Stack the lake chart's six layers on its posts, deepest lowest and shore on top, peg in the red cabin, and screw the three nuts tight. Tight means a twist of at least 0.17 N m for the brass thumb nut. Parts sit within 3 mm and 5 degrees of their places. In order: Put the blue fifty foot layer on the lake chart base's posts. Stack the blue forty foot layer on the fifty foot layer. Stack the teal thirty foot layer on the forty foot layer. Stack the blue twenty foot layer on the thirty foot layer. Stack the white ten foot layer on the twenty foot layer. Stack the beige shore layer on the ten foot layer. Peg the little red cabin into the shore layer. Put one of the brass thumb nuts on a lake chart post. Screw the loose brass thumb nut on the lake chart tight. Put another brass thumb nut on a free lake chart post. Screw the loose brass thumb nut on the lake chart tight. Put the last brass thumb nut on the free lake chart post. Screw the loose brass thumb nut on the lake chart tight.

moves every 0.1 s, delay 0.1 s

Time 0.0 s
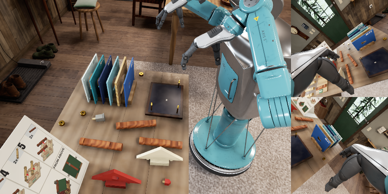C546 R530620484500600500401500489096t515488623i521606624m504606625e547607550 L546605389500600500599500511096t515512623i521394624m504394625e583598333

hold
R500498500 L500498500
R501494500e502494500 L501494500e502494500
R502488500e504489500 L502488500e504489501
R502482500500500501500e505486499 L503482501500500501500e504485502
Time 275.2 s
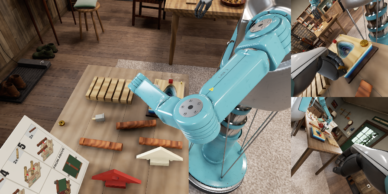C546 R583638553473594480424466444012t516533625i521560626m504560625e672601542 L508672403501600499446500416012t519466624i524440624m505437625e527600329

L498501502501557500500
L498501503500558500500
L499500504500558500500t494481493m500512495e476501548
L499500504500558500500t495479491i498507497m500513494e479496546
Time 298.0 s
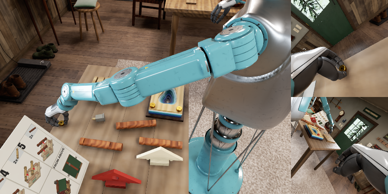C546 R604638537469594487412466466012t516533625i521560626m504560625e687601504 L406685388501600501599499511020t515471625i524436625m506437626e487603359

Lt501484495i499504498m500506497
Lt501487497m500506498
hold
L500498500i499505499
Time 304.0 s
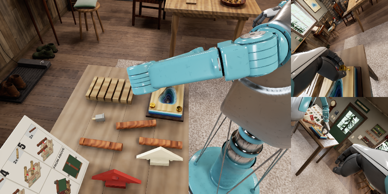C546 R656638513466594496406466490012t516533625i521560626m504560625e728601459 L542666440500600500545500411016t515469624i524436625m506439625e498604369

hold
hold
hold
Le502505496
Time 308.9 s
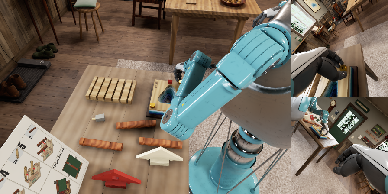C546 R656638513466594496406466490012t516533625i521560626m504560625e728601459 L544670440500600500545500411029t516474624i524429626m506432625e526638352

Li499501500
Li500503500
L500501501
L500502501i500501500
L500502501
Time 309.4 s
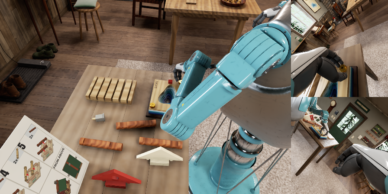C546 R656638513466594496406466490012t516533625i521560626m504560625e728601459 L544670440500600500545500411029t515475624i524431626m506431625e526638352

hold
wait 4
L501500500
hold
hold
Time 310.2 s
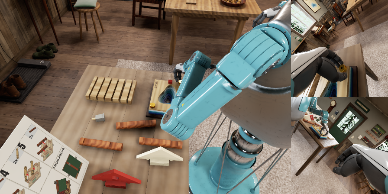C546 R656638513466594496406466490012t516533625i521560626m504560625e728601459 L545671440500600500545500411029t515475624i524431626m506431625e527638352

hold
L500500500499502500500t500495500i500505500m500505500
L499499500499504500500
L499499501500505500500t500495500i500506500m500505500
L500500500500508500500t500495500i500501500m500505500
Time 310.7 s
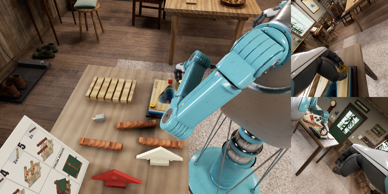C546 R656638513466594496406466490012t516533625i521560626m504560625e728601459 L545670440500600500541500409021t515471624i524435626m506436625e525637352

L500501500499525499500t500498500m500505500
L500501500499544499500t501489497i499507498m500505498
L500500499500552499500t502479492i498513496m500509495
L500500499500553499500t502472488i498516495m499513493
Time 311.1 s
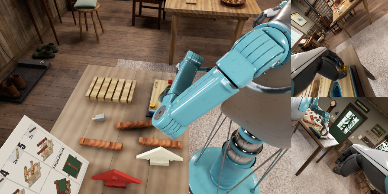C546 R656638513466594496406466490012t516533625i521560626m504560625e728601459 L545671440499600499497499400017t516469624i524436626m506437626e513627350

L500500499500553499500t502472488i498516494m499514493
L500500499500554499500t502472488i497516494m499515493
L500500500500554499500
L500500500500554499500t503474488
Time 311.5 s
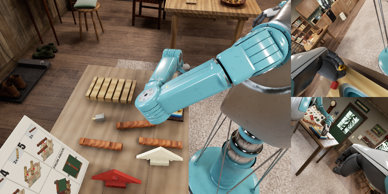C546 R656638513466594496406466490012t516533625i521560626m504560625e728601459 L544671440499600499427499432015t515467624i524437625m505437625e504617360

L500500499499554499500t503475489i498515495m500514494
L500500499499554500500
L500500499500554500500t503476490i498514495
L500500499500554500500
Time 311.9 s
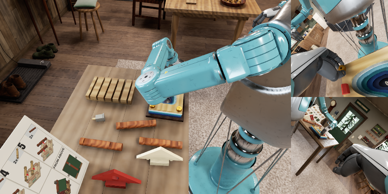C546 R656638513467594496406466490012t516533625i521560626m504560625e728601459 L544671441501600500401501516014t514467623i525438625m505437625e507615380

L500500499500554500500t504476491i497512496m501513494
L500500499500553501500t504477491e515488542
L501500499500553501500e511477540
L500500499500550501500e508469537
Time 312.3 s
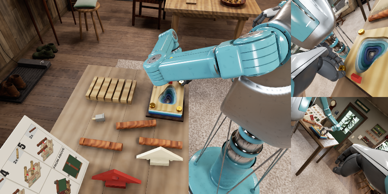C546 R656638513467594496406466490012t516533625i521560626m504560625e728601459 L545671441501600500434501576015t514468624i524438625m506438625e513609398

L499500499500532501500
Lt504477491i498511496m500511495
hold
hold
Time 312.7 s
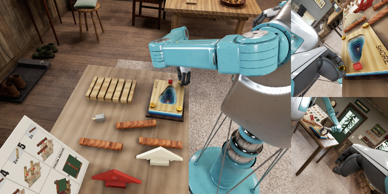C546 R656638513466594496406466490012t516533625i521560626m504560625e728601459 L545671441501600499468501595015t514468624i524439625m506438625e515604404

L498499498500497501500t503483494i498508497m500509496
L498499498501491501500t501494498i499503499m500503499e494498495
L499500498501474501500t500501500i500499500m500499500
L499500498501457501500t501501500i500498500
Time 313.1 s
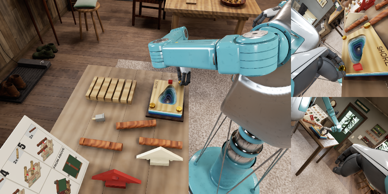C546 R656638513466594496406466490012t516533625i521560626m504560625e728601459 L545671440500600500458500591016t513469623i524439625m506437625e513604401

L499500499501448500500t501501500i500497500m500498500e479505465
L499500500501446500500t501501500i500497500m500498500
L499500500500446500500t502505500i500494500m500494500
L500500500501446499500t501508500i500493500m500491499
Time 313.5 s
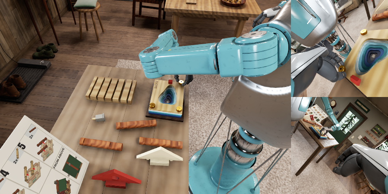C546 R656638513466594496406466490012t516533625i521560626m504560625e728601459 L544671440499600500408499539021t513471624i525435625m506434625e504607385

L500500500501446500500i499494500m501491499
L499500500501447500500t501504500m501497500e488497454
L500499500502448499500
L501499500502448499500t501500501m500503501e496502460
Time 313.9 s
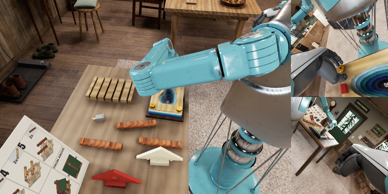C546 R656638513466594496407466490012t516533625i521560626m504560625e728601459 L544671440498600499407498463036t515478624i524429625m507426625e499606366

L502499500501449499500e507518462
L502498501502450499500m500501500e518532465
L501499500502449500500
L500499500502447500500
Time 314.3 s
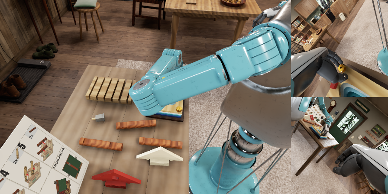C546 R656638513466594496406466490012t516533625i521560626m504560625e728601459 L544671439500600498457498410035t515478625i524429625m506428625e505617353

L500497502502446501500
L500497502502448501500
L500497501502464500500
L500498501502484500500
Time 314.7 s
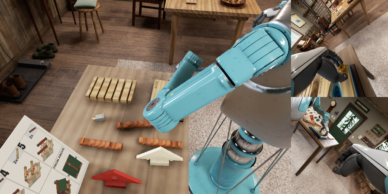C546 R656638513466594496406466490012t516533625i521560626m504560625e728601459 L545671440500600499529499404035t515478625i524429625m507428625e516630353

hold
hold
L501499501501502501500t500498500m500501500
L502499501501504501500t500492499i500506500m500507500
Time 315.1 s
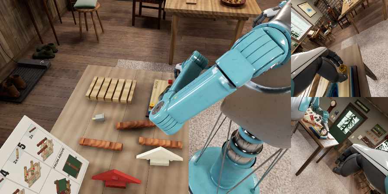C546 R656638513466594496406466490012t516533625i521560626m504560625e728601459 L544671440500600500536500407035t515478625i524429625m507428625e517631353

L501499501500505500500t500488499i500511500m500512500
L501500501500508500500t500490500i500511500
L500500501500527500500t500496499i500501500m500501499
L500501500499547500500t501484495i499503498m499504497
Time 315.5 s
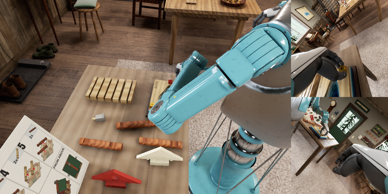C546 R656638513466594496406466490012t516533625i521560626m504560625e728601459 L545670440499600500523501403018t515471625i524438625m507437626e513627352

L499500499499553500500t503471488i498509496m499511494
L499499500500552499500t503466484i498514494m499515493
L499499502500550499500i498515494m499516492e476463523
L499499502500548499500t502466484i498517494m499518492e481467531
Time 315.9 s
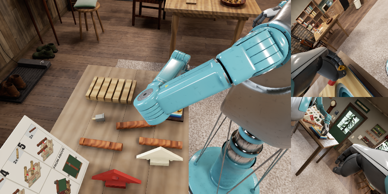C546 R656638513466594496406466490012t516533625i521560626m504560625e728601459 L545671440499600499449499414015t517467623i523438624m506437624e501612357

L499499502500548499500
L499499502500553499500
L499499503500558500500
L500499503500560500500t500469485i497514494m501515493
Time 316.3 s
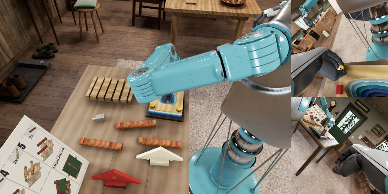C546 R656638513467594496406466490012t516533625i521560626m504560625e728601459 L545671440499600500404499473014t518466623i524438624m505437624e501607373

L501499502499560500500t499471487i497514495
L501499502499560500500t498472488i498513495m501514494e520494554
L502499502499560501500t498473488
L502499501500560501500i498512496m500513495
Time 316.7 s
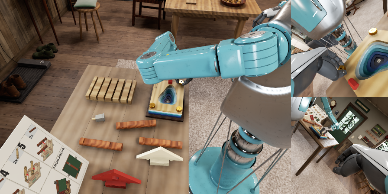C546 R656638513467594496406466490012t516533625i521560626m504560625e728601459 L544671440500600501418500557014t518467624i524438624m506437625e509606394

L502499501500554501500t498474489i498511496
L502499501499533501500t498475490
L502499500499512500500t498476490i498510496m499513494
hold
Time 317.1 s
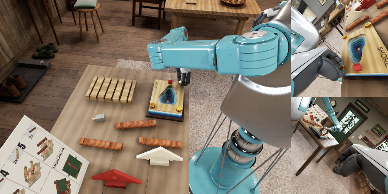C546 R656638513467594496406466490012t516533625i521560626m504560625e728601459 L544671441500600500466499594015t517467624i524438624m507437625e514604403

Lt498477491i498509497m499512495
Lt498483494i499506498m499509496
L503499500500497501500t500495498i500502499m500503499e499497501
L503500499500490501500t500501500i500499500m500499500
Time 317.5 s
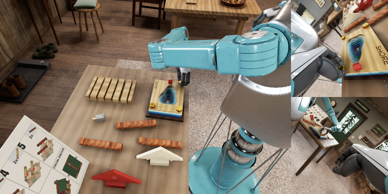C546 R656638513466594496406466490012t516533625i521560626m504560625e728601459 L545671440499600500463499593016t516468624i524438624m506436625e514604403

L503500499500473500500t500501500i500499500
L502500499500456499500t500501500i500498500m500498500
L500500499500449499500t500501500i500497500m500497500
L500500499500448500500t500506499i500493500m500493500e480504461
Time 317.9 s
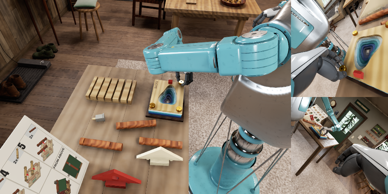C546 R656638513466594496406466490012t516533625i521560626m504560625e728601459 L545671440499600500421499561022t516472624i524436624m507434625e509607393

L500500499500448500500t500508500i500491501
L500500500501448500500t500509500i500494501
L499500500501448500500t499504500
L499500499501448499500t499501500e488498455
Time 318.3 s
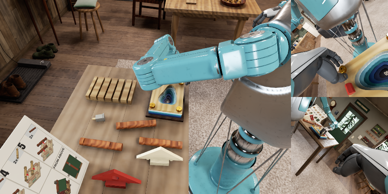C546 R656638513466594496407466490012t516533625i521560626m504560625e728601459 L545671440498600500402498478037t516480624i524428625m507428625e501608375

L500500499501449499500t500499500
L501500499501450499500e498504462
L502500499501451500500t500499500e509521463
L501500499501451500500e519533467
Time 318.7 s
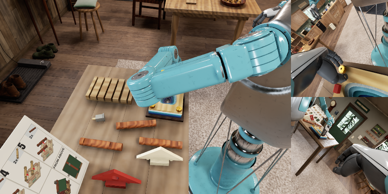C546 R656638513466594496406466490012t516533625i521560626m504560625e728601459 L545671440499600499436499423036t515479624i524428625m507428625e501611358

L500500500501449500500
L500500501501448501500
L500500501501448501500
L500500500501449501500
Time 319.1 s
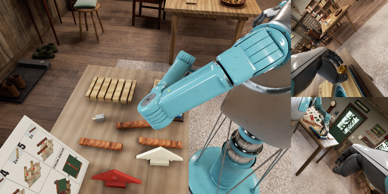C546 R656638513466594496406466490012t516533625i521560626m504560625e728601459 L545671440500600499506499400036t515479624i524428625m507428625e511625352

L500499500501466501500
hold
L499500500500498501500
hold
